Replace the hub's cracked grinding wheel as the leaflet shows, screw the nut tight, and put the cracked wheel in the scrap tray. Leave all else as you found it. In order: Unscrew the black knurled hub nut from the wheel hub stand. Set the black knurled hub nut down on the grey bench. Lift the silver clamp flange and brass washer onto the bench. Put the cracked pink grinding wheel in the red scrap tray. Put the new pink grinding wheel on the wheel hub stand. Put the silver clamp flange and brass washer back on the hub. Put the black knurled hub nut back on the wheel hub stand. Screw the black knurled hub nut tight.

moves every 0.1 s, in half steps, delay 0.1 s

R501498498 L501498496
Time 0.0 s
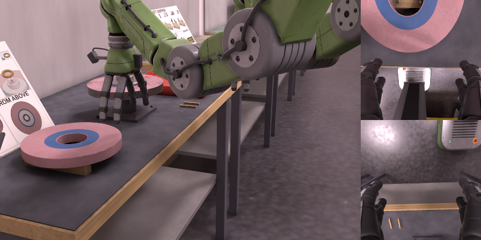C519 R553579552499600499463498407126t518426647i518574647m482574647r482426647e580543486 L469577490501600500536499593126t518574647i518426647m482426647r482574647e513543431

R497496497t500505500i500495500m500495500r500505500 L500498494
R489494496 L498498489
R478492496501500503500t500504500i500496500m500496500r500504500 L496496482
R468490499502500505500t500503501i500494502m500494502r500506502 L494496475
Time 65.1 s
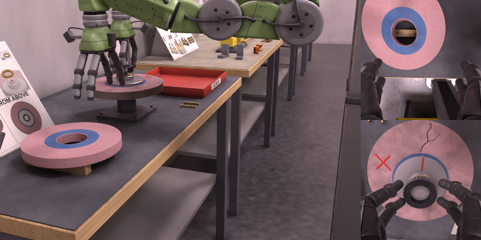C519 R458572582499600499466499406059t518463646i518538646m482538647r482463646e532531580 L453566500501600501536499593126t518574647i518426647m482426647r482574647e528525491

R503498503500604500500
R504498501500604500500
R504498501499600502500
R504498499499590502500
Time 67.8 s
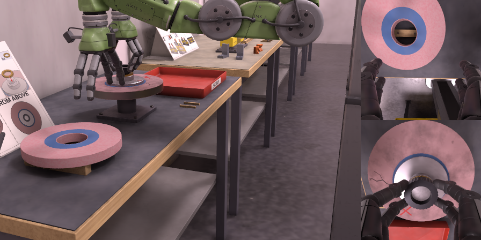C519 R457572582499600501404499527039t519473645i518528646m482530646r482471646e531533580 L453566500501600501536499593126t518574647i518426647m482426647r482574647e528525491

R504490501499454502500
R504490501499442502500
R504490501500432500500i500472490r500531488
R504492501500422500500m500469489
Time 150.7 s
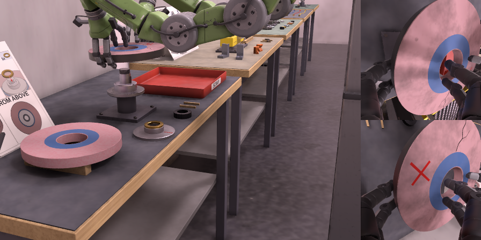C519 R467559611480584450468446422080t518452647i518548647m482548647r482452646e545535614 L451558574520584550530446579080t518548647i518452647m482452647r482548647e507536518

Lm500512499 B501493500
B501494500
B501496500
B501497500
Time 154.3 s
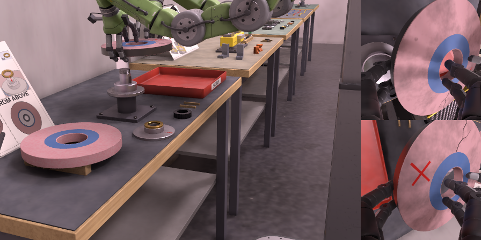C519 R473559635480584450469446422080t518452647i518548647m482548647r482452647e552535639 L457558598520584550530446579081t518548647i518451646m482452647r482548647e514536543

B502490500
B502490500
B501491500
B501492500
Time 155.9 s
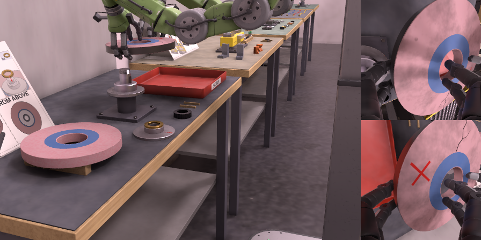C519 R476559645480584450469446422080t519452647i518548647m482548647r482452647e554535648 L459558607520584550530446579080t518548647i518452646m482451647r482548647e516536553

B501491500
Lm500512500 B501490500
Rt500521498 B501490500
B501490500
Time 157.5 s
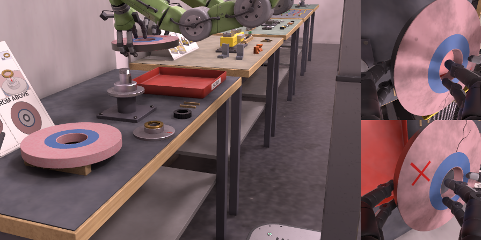C519 R479559656480584450469446422080t519452647i518548647m482548647r482452647e557535659 L462558619520584550530446579080t518548647i518452646m482452646r482548647e519536564

B501495501
Rt499520498 B501493500
Lm500511500 B501492500
B501491500
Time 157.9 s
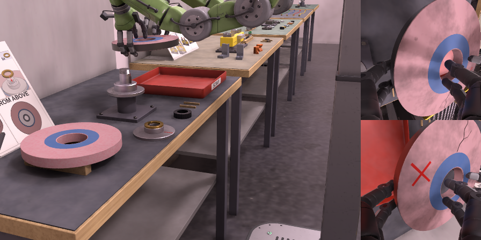C519 R479559658480584450469446422079t518452647i518548647m482548647r482452647e557535662 L463558621520584550530446579080t518548647i518452646m482452646r482548647e520536566

B501491500
Rt500520498 B501490500
B501490500
Lm500511501 B501490500
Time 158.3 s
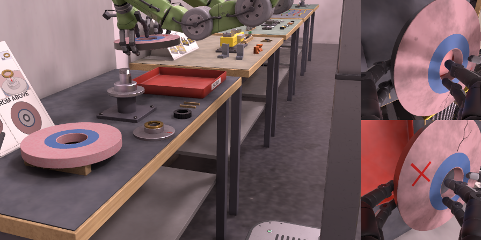C519 R480559662480584450469446422079t518452647i518548647m482548647r482452647e558535665 L464558625520584550530446579080t518548647i518452646m482452646r482548647e520536569

B501490500
Lm500511501 B501490500
B501491500
Lm500511500 B501492500
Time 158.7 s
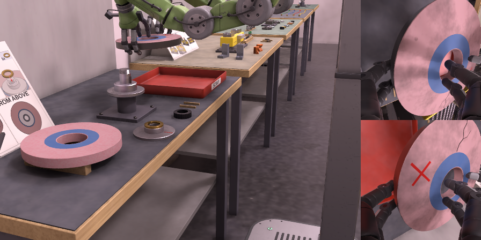C519 R481559666480584449469446422079t518452647i518548647m482548647r482452647e559535669 L465558629520584550530446579080t518548647i518452646m482452647r482548647e522536574

B501493500
B501494500
B501496500
B501498500
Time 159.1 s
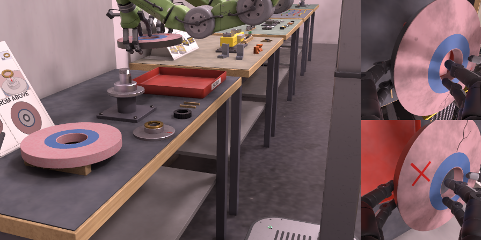C519 R482559669480584449469446422079t518452647i518548647m482548647r482452647e560535672 L466558632520584550530446579080t518548647i518452646m482452647r482548647e522536577

hold
Rt500520498 B500499500
B500498500
B500496500
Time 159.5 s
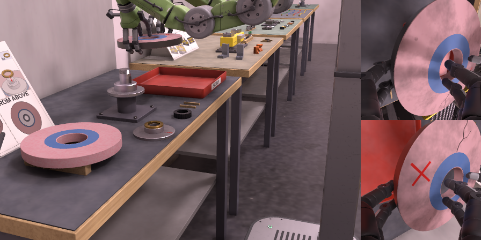C519 R482559670480584450469446422079t518452647i518548647m482548647r482452647e560535673 L466558632520584550530446579080t518548647i518452646m482452647r482548647e522536578

B501495500
B501493500
B501492500
B501491500
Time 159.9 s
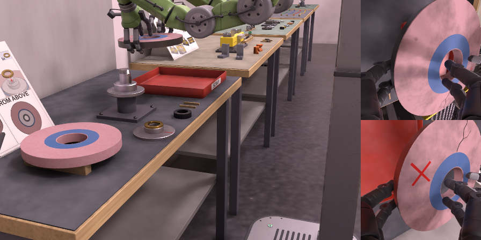C519 R483559672480584450469446422079t518452647i518548647m482548647r482452647e561535675 L466558635520584550530446579080t518548647i518452646m482452647r482548647e523536579

B501491500
B501490500
B501490500
B501490500
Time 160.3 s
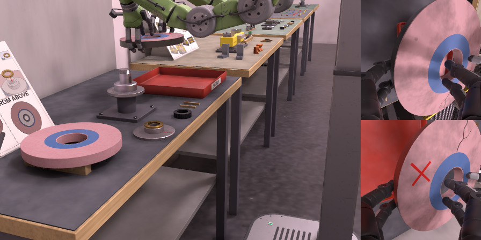C519 R484559676480584450469446422079t518452647i518548647m482548647r482452647e562535679 L467558639520584550530446579080t518548647i518452646m482452647r482548647e524536583

Rt500519499 Lm500510499 B502490500
B502490500
B501491500
B501492500
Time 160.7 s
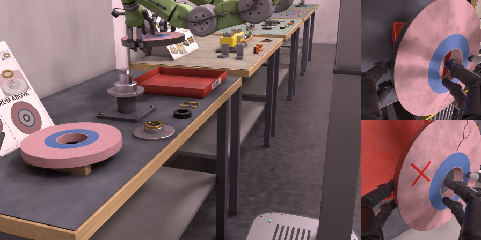C519 R485559680480584449469446422080t519452647i518548647m482548647r482452647e563535683 L468558643520584550530446579080t518548647i518452646m482452646r482548647e525536588

B501494500
B501495500
Lm500510500 B500496500
hold
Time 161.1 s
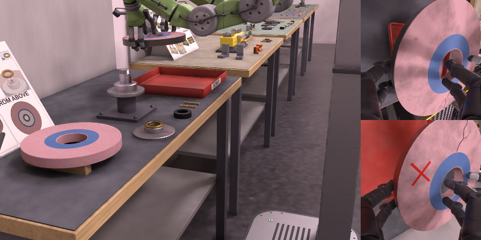C519 R485559683480584449469446422080t519452647i518548647m482548647r482452647e564535687 L469558646520584550530446579080t518548647i518452646m482452646r482548647e526536591

hold
B500499500
Lm500510501 B500497500
B501495500
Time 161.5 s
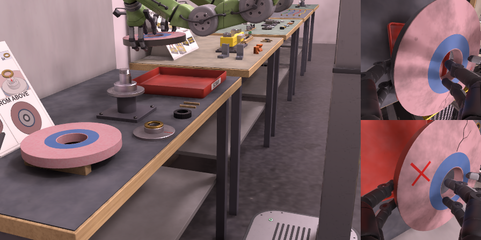C519 R486559683480584450469446422080t519452647i518548647m482548647r482452647e564535687 L469558646520584550530446579080t518548647i518452646m482452646r482548647e526536591

B501494500
B501493500
Lm500511500 B501491500
B501490500
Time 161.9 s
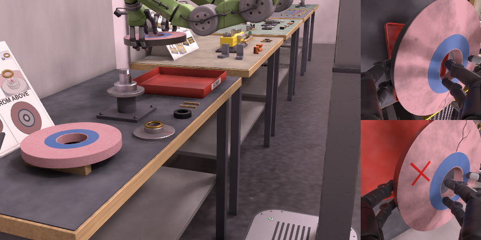C519 R486559686480584449469446422080t519452647i518548647m482548647r482452647e564535689 L470558649520584550530446579080t518548647i518452646m482452647r482548647e527536593

B501490501
B502490500
Lm500511500 B502490500
Rt500520498 B501491500
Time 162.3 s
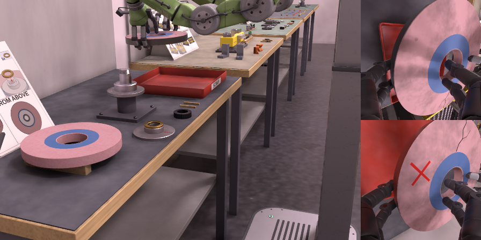C519 R487559691480584449469446422080t519452647i518548647m482548647r482452647e566535695 L471557654520584550530446579080t518548647i518452646m482452647r482548647e528536599

B501492500
B501492500
B501493500
B500495500
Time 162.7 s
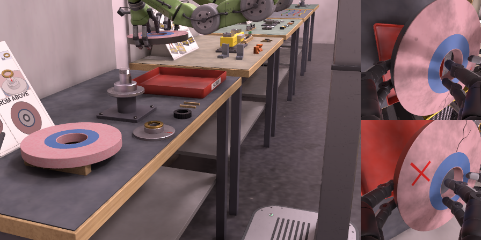C519 R488559694480584449469446422080t519452647i518548647m482548647r482452647e567535698 L472558657520584550530446579080t518548647i518452646m482452647r482548647e529536602

B500497500
hold
hold
R501486485500498500500 L511488506
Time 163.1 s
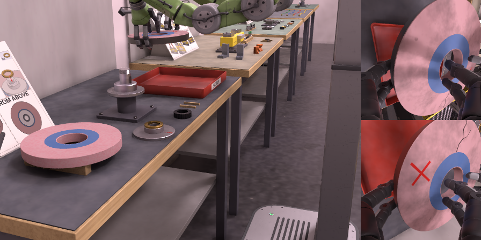C519 R489559695480584449469446422080t519452647i518548647m482548647r482452647e567535699 L472558658520584550530446579080t518548647i518452646m482452647r482548647e529536603

R503488486 L515490505501498503500m500512500
R502492488499496502500 L519492507501496503500
R504494489499494502500 L523494508502496501500
R505494491499492502500 L525494507500494500500
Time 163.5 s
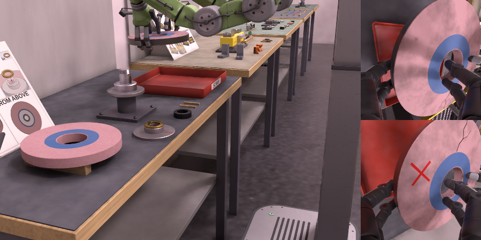C519 R489560695482584449471446421080t519452647i518548647m482548647r482452647e567535699 L474559657518584551527446580080t518548647i518452646m482452647r482548647e531538602

R503496491499490502500 L528498506500492500500
R504500489499488502500 L528500506502490501500
R502502488499486502500r500508499 L528504504502490501500m500511500
R502502488499486502500t499519499 L530504505502490501500
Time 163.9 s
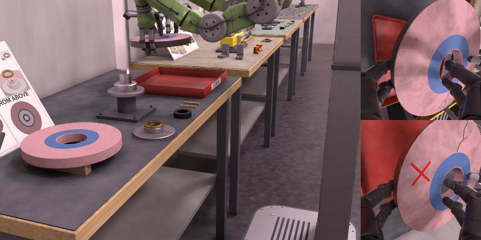C519 R489563696485584448477446419080t519452647i518548647m482548647r482452647e566534699 L477561657514584552521446582080t518548647i518452646m482452647r482548647e534542601

R502500488500486500500 L532502505500488500500
R504500489500486500500r500508500 L532502505499488502500i500527498
R505502487499488502500 L530502506501488503500
R507504488499488502500 L530504506502488501500
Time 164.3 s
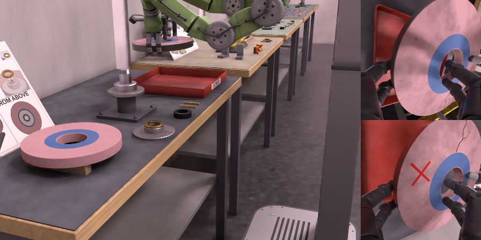C519 R490566696491584447485446417080t518452647i518548647m482548647r482452646e564532700 L481565656509585553513447584080t518548647i518452646m482452647r482548647e540549600

R504502489499486502500 L530504506500488500500
R502500488499486502500 L530504506500490500500
R503502486499486502500 L528504506502490501500
R505502487499488502500 L530504506502488501500
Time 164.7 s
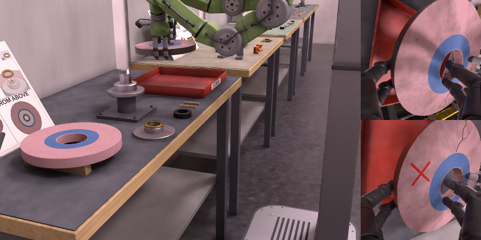C519 R490570696497584446495446416080t518451647i518548647m482548647r482452646e562530700 L486569656503584554504446584080t518548647i518452646m482452647r482548647e548555598

R505502487500488500500t500520498 L530502506499488502500i500526498
R505504485500486500500 L529502508499488502500
R504502484499486502500 L527504508502488501500
R505504485499488502500 L527504508502488501500
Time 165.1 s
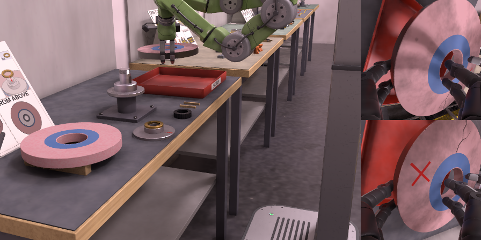C519 R491574696503584446504446416080t518451647i518548647m482548647r482452646e560528700 L491573656498584553495447584080t518548647i518452646m482452647r482548647e555559596

R504504484499488502500r500509501 L527504508501488503500i500525498
R504504484499486502500 L527504508501488503500
R504502484499486502500 L526502510500488500500
R505502485500488500500 L524502509500488500500
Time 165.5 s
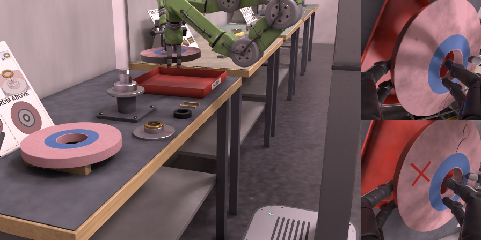C519 R491577696508584446512446417080t518452646i518548647m482548647r482451647e558526701 L495576656493585553486447583080t518548647i518452646m482452646r482548647e562563595

R504502482500488500500r500509500 L524504509501488503500
R504504482499488502500 L523504508501490503500
R504506482497486501500 L524504509501488503500
R504504482500486500500t500520499 L523504508501488503500
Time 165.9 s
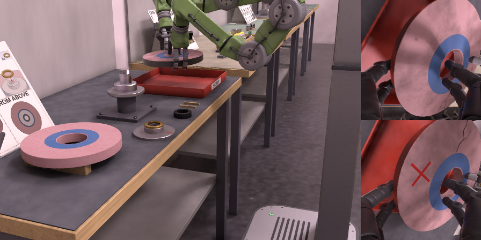C519 R492580696513584447519446418080t518452646i518548647m482548647r482452647e556525700 L499580656488585552479447582080t518548647i518452646m482452646r482548647e567565593

R507504481500488500500 L524502509499488502500
R506504483500490500500 L520498509501490503500
R506502483499490502500r500509499 L517498511501492503500
R505498485499492502500 L514496509501492503500i500524498m500510500
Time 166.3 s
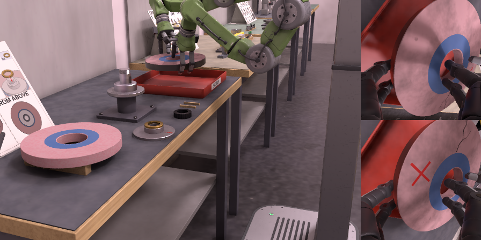C519 R492584695518584449527446420080t518452647i518548647m482548647r482452647e553522700 L504583656483584551472447580080t518548647i518452646m482452646r482548647e573567591

R506498483500494500500r500510499 L512494509501494503500
R504494484500494500500 L510492508501496503500
R505494485 L506492506
Rr500509500 L504488508501498503500
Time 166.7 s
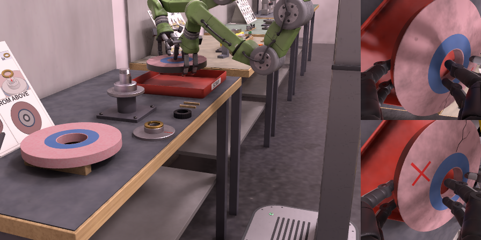C519 R492585695521584450531446422079t518452647i518548647m482548647r482452646e551519700 L506585657481585550468447578080t518548647i518452646m482452646r482548647e576568589

hold
hold
Rr500508500
R505490485 L498484506
hold
